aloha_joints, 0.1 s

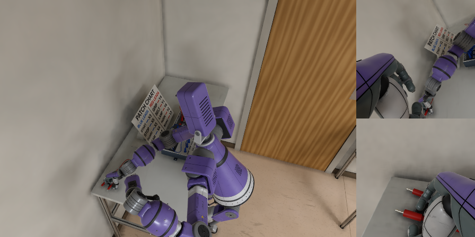R joints 88 -14 -85 45 27 -48 95, 604 228 -1, 7 44 -89, 99 -15 0, 15, tips 17 24 106, 18 65 107, 7 44 74, -10 40 66. L joints 103 112 -42 106 145 -86 -40, 288 381 415, 16 -22 -96, -59 76 -27, 10, tips 18 -29 106, 18 -65 107, 6 -43 75, -10 -40 66. Torso joints 441. Base. Camera -104 893 1466, 25 -67 -70, -94 -34 -1
[1.790, 1.948, -0.725, 1.848, 2.536, -1.493, -0.706, 0.11, 0.018, -0.029, 0.106, 0.018, -0.065, 0.107, 0.006, -0.043, 0.075, -0.010, -0.040, 0.066, 1.529, -0.250, -1.491, 0.781, 0.477, -0.835, 1.661, 0.16, 0.017, 0.024, 0.106, 0.018, 0.065, 0.107, 0.007, 0.044, 0.074, -0.010, 0.040, 0.066, 0.441, 0.000, 0.000, 0.000]

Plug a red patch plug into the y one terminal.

[1.790, 1.948, -0.725, 1.848, 2.536, -1.493, -0.706, 0.11, 0.017, -0.029, 0.106, 0.017, -0.065, 0.107, 0.006, -0.044, 0.074, -0.010, -0.041, 0.065, 1.529, -0.250, -1.491, 0.781, 0.476, -0.836, 1.661, 0.14, 0.018, 0.026, 0.106, 0.017, 0.066, 0.108, 0.007, 0.044, 0.074, -0.010, 0.040, 0.067, 0.441, 0.000, 0.000, 0.000]
